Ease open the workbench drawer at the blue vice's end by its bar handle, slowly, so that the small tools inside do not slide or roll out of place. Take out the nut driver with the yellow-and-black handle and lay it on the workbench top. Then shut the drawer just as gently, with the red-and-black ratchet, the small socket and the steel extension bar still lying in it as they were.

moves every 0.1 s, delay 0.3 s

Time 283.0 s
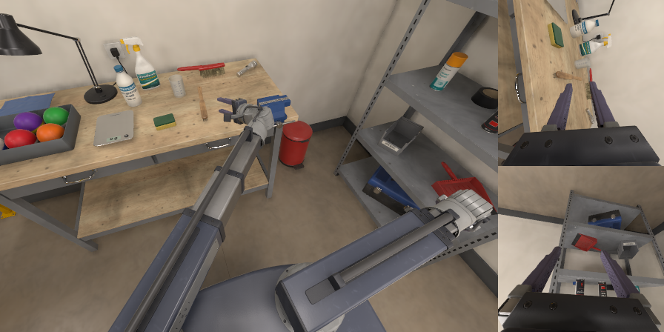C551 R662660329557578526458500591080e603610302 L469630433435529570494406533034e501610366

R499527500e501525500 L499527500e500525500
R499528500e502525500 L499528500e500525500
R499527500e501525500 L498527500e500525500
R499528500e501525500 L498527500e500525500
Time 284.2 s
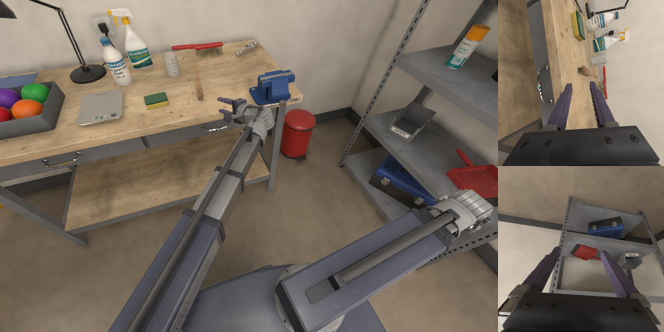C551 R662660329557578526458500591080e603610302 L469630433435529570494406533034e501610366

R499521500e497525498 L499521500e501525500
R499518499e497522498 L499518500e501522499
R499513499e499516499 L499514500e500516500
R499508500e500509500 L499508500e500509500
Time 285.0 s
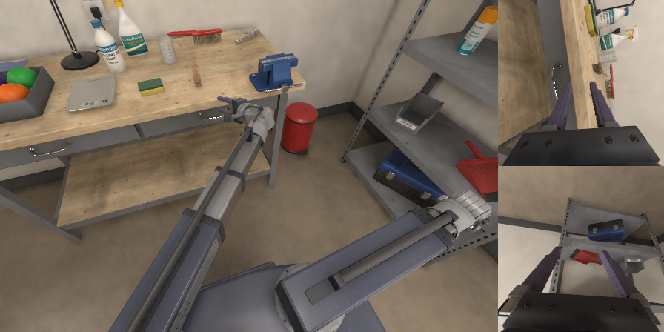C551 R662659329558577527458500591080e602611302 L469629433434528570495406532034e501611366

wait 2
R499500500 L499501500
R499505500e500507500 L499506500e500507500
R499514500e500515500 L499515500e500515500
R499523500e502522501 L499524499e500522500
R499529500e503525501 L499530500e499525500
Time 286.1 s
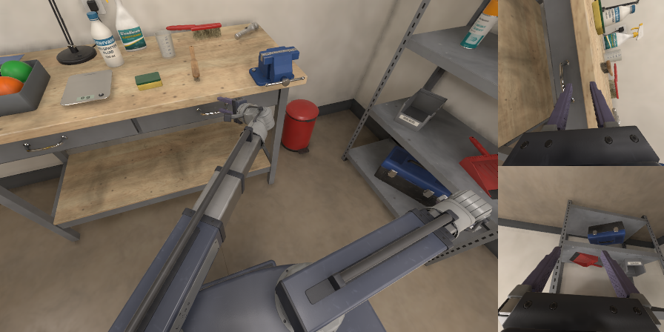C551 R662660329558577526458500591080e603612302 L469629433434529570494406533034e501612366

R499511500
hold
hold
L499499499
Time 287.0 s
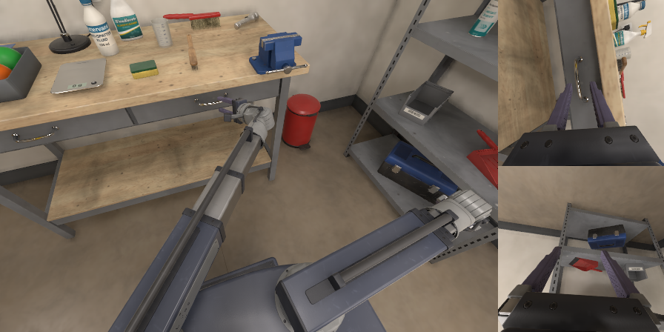C551 R662659329558577527458500591080e603611302 L469629433434528570495406532034e501611366

L482513521496501495500
L482513521495501495500
L483512519495501495500
L487509514496500496500
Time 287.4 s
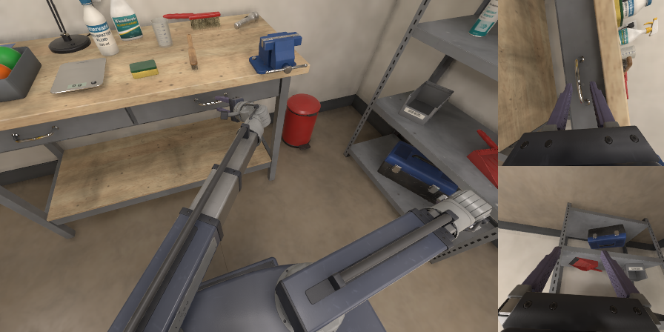C551 R662659329559577527458500591080e602611302 L465631438436532570492407536034e496611372

L490506509497500497500
L495503504
hold
hold
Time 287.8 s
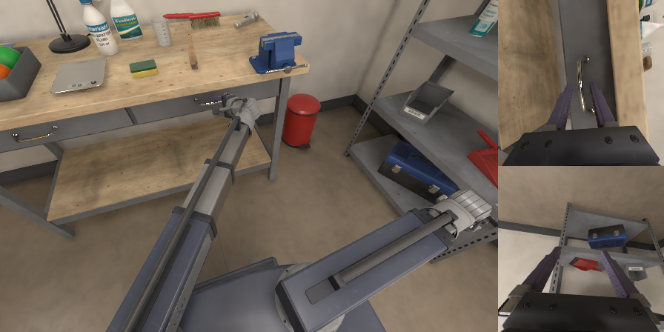C551 R662659329559577527458500591080e602611301 L459636445438540568487410541034e491611378

L499499500500500500472
hold
hold
hold
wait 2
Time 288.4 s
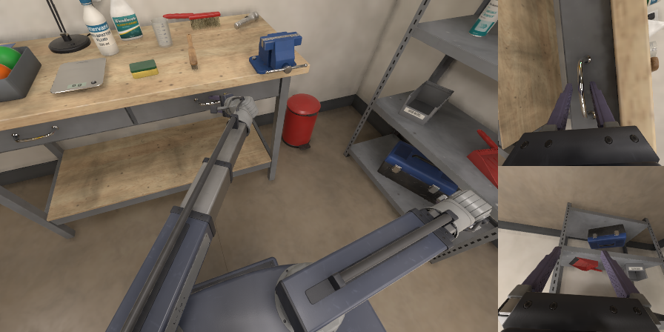C551 R662659329559577527458500591080e602611302 L459636445439540568487410541033e490611379

hold
hold
hold
hold
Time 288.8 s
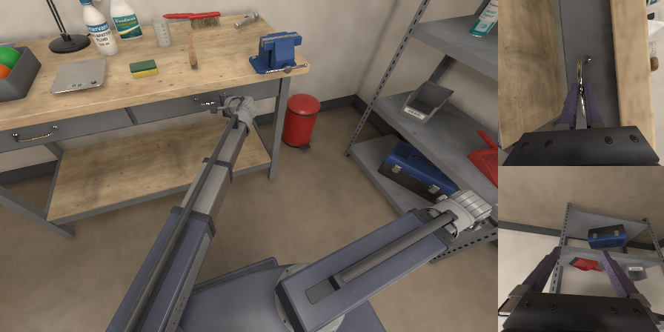C551 R662659329559577527458500591080e602611302 L459636445439540568487410541012e490611379

hold
hold
L500499499
L501499499
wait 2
L501499498
L502499496
L503499491
L505499486
L507500481
L509500475
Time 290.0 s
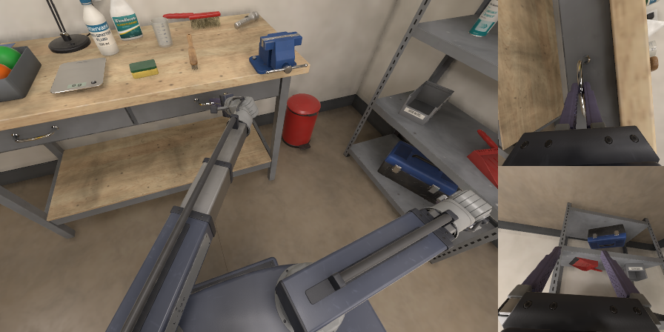C551 R662659329559577527458500591080e603611301 L459636445439540568488410542011e490611378

L510500472
R500498499 L510500471
L509500474
L509500475
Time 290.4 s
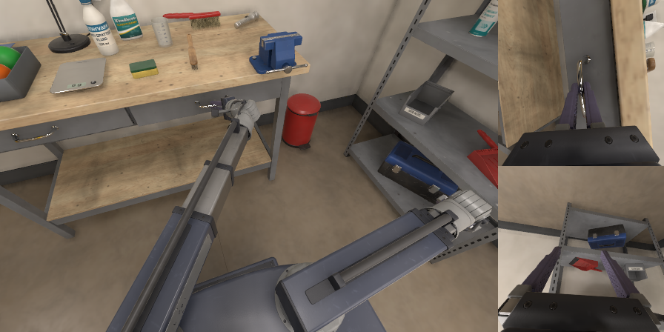C551 R662659329559577527458500591080e602611301 L462636437439540568488410542011e492611372

L509500474
L509500474
L509500474
L509500474
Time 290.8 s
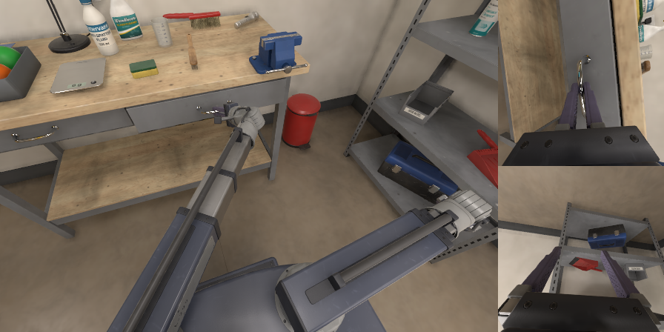C551 R662659329559576527458500591080e603611301 L465636428439540568488410542011e494611363

L509500474
L509500474
L509500474
L509500474
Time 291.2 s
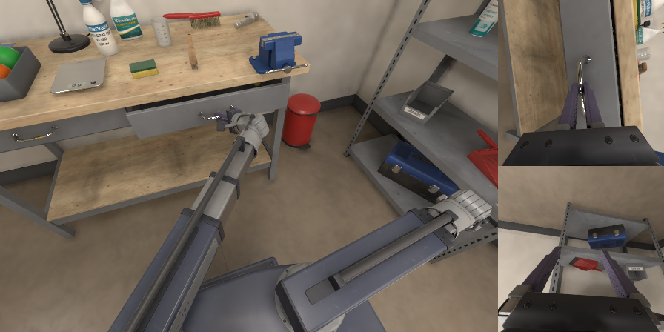C551 R662659329559576527458500591080e603611301 L467636420438540568488410542011e496611354

L509500474
L509500474
L509500474
L509500474
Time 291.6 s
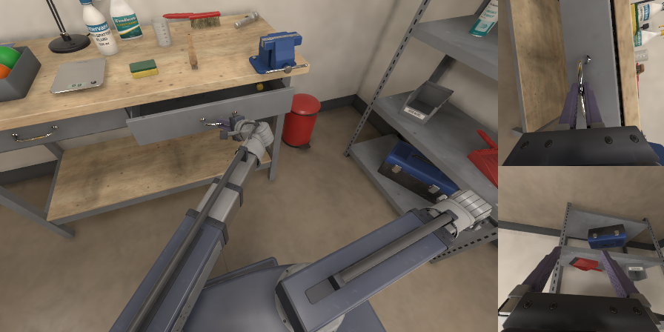C551 R662659329559576527458500591080e602611301 L470636411438540568488410542011e498611346

L509500474
L509500474
L509500475
L509500475
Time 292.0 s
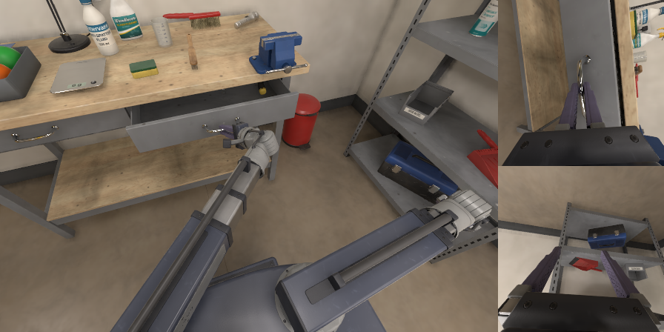C551 R662659329559576527458500591080e603611301 L473636402438540568488410542011e500611337

L509500475
L509500474
L509500474
L509500475
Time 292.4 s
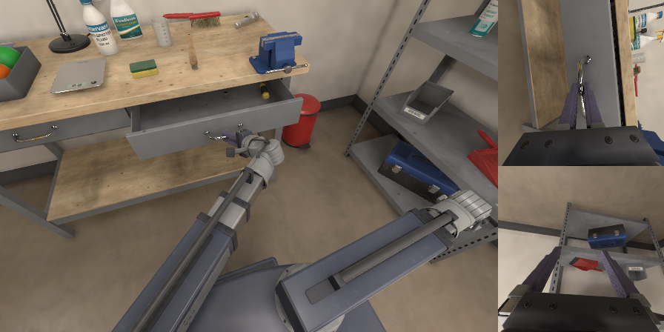C551 R662659329559576527458500591080e602611301 L477636392438540568488410542011e502611329

L508500475
L508500475
L509500474
L509500474
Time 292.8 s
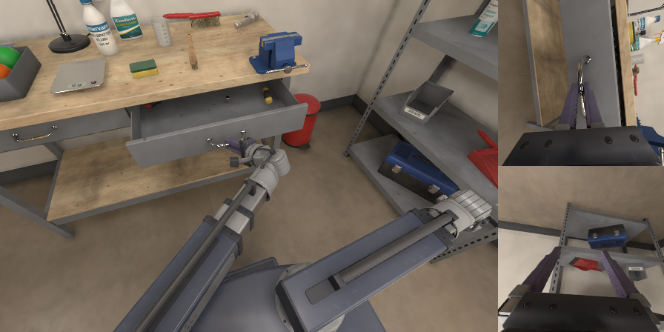C551 R662659329559576527458500591080e602611301 L479636384438540568488410542011e504611321

L509500475
L508500475
L508500475
L508500475
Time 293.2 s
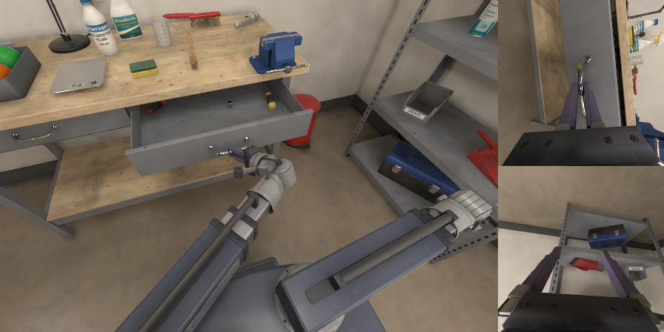C551 R662659329559576527458500591080e602611301 L483636375438540568488410542011e506611313

L508500475
L508500476
L508500477
L507500479
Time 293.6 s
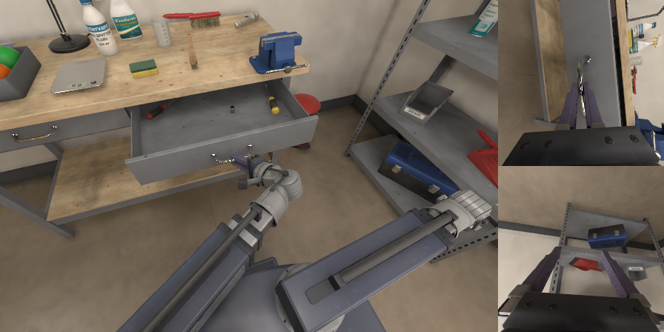C551 R662659329559576527458500591080e602611301 L486636366438540568488410542011e507611305

L506500482
L505500485
L504500489
L503500492
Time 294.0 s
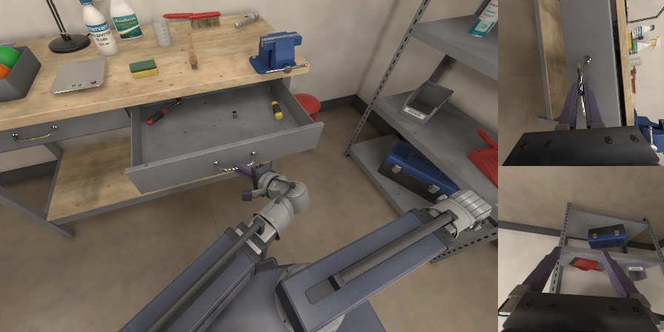C551 R662659329559576527458500591080e602611301 L488636359438540568488410542011e509611299

hold
L501500497
hold
hold
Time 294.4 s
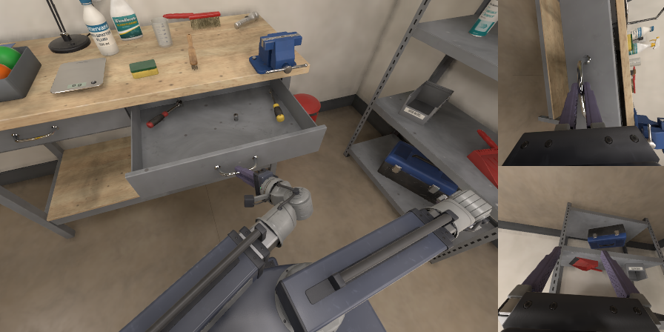C551 R662659329559576527458500591080e602611301 L489636356438540568488410542011e509611296

L499499500500500500500
hold
hold
R499499500
hold
L499499500500500500500
hold
hold
hold
L499499500500500500523
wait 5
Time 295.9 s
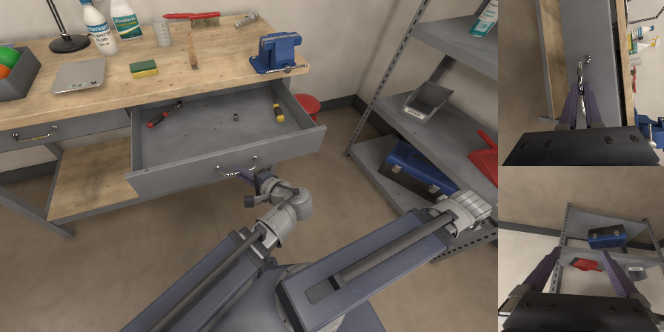C551 R662659329558577527458500591080e602611302 L489636356438540568488410542011e509611296

hold
hold
L502498496501500500500
L512491486504500501500
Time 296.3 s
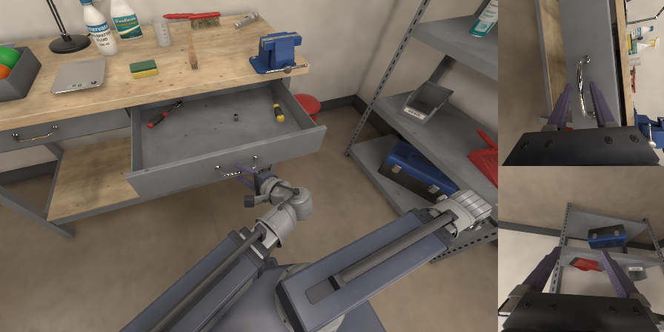C551 R662659329558577527458500591080e602611302 L489636356438540568488410542034e509611296

L519486478506500503500
L515488483
hold
hold
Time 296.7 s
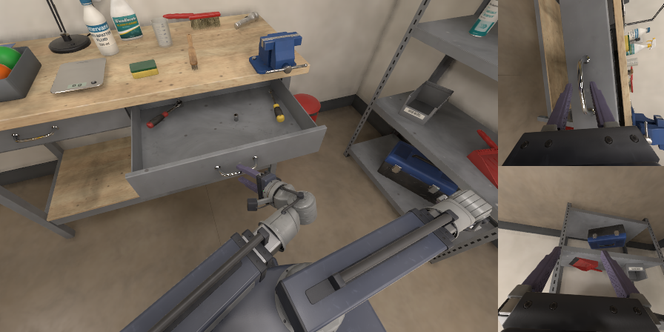C551 R662659329558577527458500591080e602611302 L494633350437535570491408537034e513611292

L499499501500500500500
R499496500 L499497501
R499490500e500492500 L499491500e501492500
R499482500e500484500 L499484500e500484500
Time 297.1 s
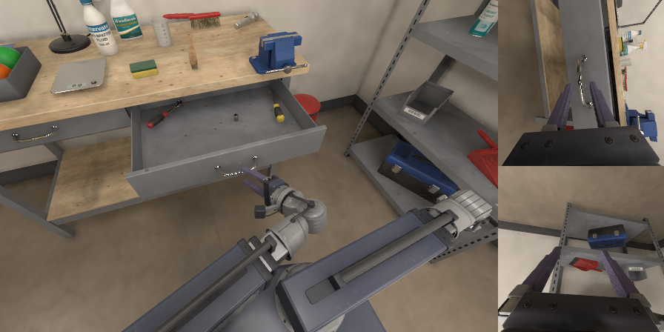C551 R662659329558577527458500591080e602611302 L495632350437534570491407537034e514611291

R499475500e499478499 L499476500e501478500
R499469500e497476498 L499470500e501476500
R499467500e497475498 L499468500e501475500
R499468500e498475499 L499469500e501475500
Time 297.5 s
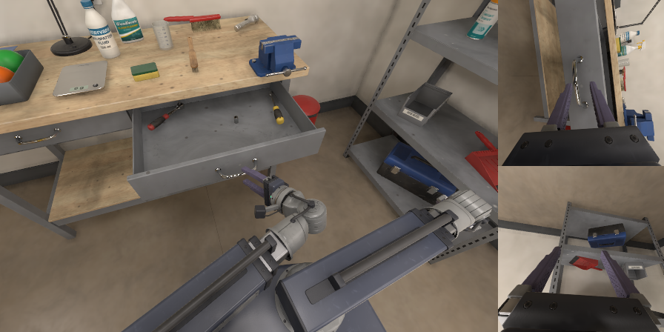C551 R662659329559576527458500591080e602611302 L495632350437534570491407537034e514611291

R500469501e499475499 L499471501e501475500
R500470501e500475500 L499472501e501475500
R499471501e500475500 L499473500e500475500
R499471500e500475500 L499473500e500475500
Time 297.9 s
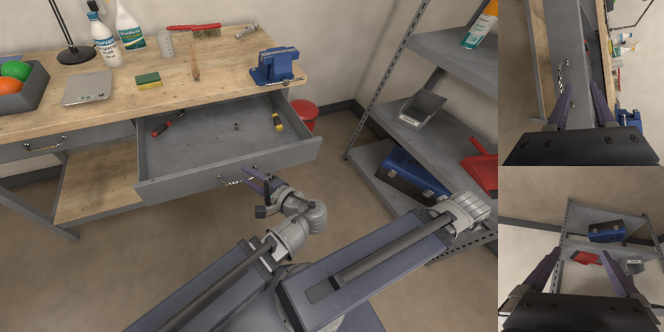C551 R662658329560575528458500591080e602612301 L495631350437532570492407536034e514612290

R499470500e499475499 L499472500e500475500
R499473500e501475500 L499474501e500475501
R499478500e503477501 L499480500e500477501
R499487500e503486501 L499489500e500486501
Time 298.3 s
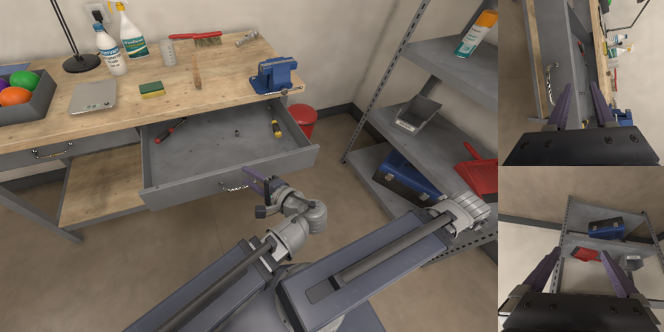C551 R662659329560575527458500591080e602611301 L495632350437532570492407536034e514611290

L499496500
hold
hold
hold
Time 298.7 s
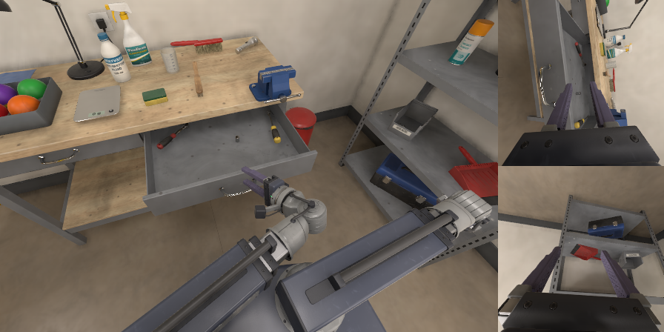C551 R662659329558577527458500591080e602611302 L495632350437534570491407537034e514611291

L503499508498502502522
L508500518496505504500
L515500530493509508500
L518501538490512510500
L521501543489513512500
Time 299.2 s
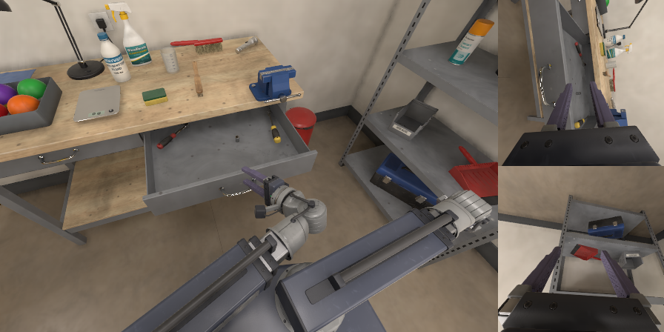C551 R662659329558577527458500591080e602611302 L496632351438534570493408538034e515611293

L521502544489514512500
L521502544489514512500
L520503544489515512500
L519504543489514512500
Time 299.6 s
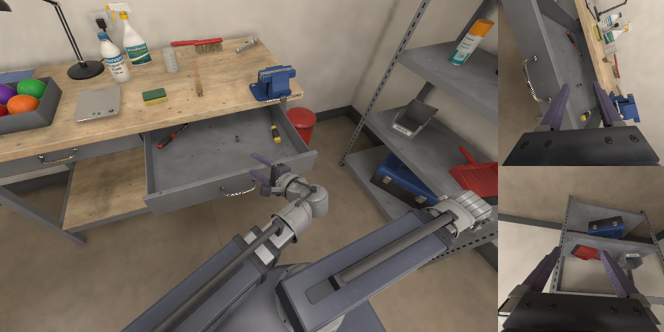C551 R662659329558577527458500591080e602611302 L503633366444535575512414549056e520611304

L518505543489514512500
L517506543489515512500
L516507542489515512500
L515508540489515511500
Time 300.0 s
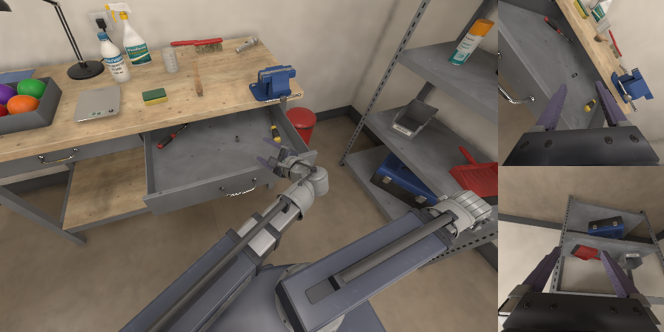C551 R662659329558577527458500591080e602611302 L511635383452538579536426557056e524611317

L515509539489515511500
L514510537489515511500
L513510536489515511500
L512511535489515511500
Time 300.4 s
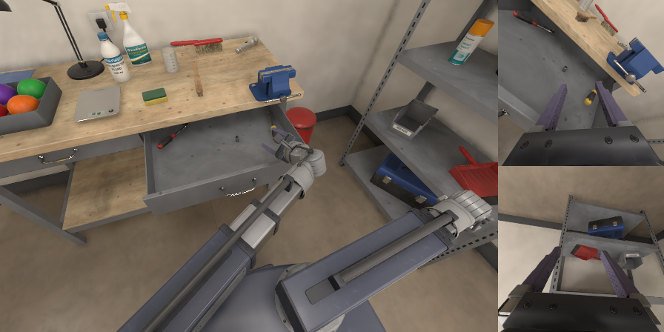C551 R662659329558577527458500591080e602611302 L518639401463544582560444557056e525611330

L511512535489515510500
L510513533489515510500
L510514532489515510500
L508514530489516510500
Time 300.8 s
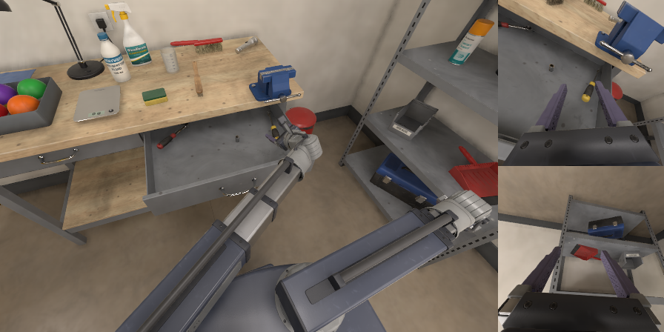C551 R662659329558577527458500591080e602611301 L524643414472551581578462550056e526611343

L507514528489516510500
L505514527489516510500
L505514525489516509500
L503512523490515508500
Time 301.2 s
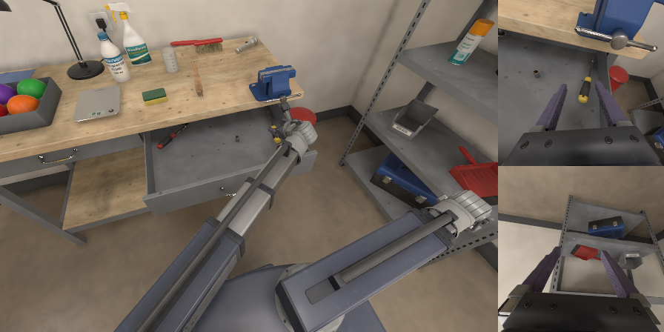C551 R662659329558577527458500591080e602611301 L527648425480559579590478539056e525611357

L502510520492513507500
L500507515494510506500
L500505510495507504500
L500502504497504502500
